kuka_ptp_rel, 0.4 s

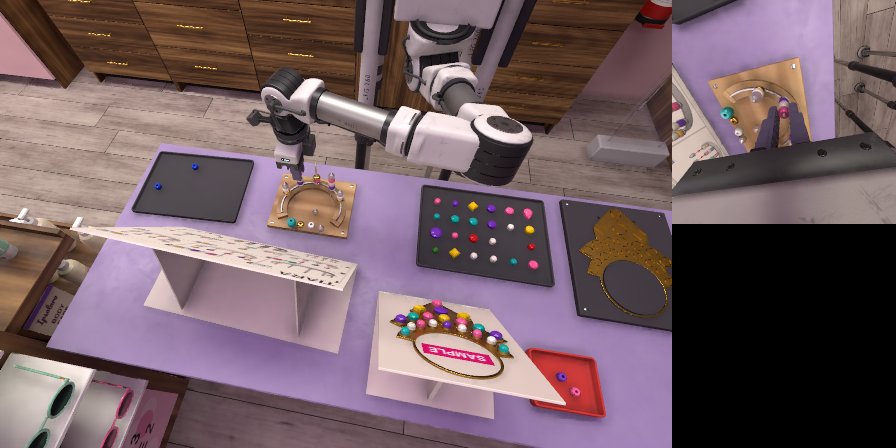R joints -20 106 80 127 72 88 -18, 499 -266 75, 0 0 -100, -100 0 0, 15. Torso joints 596. Base. Camera 975 -77 714, -48 -10 -87, -19 98 -1

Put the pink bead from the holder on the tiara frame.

PTP_REL {A1 -0.19, A2 -0.40, A3 0.30, A4 0.24, A5 0.39, A6 -0.41, A7 0.06}
GRIP(25.8)
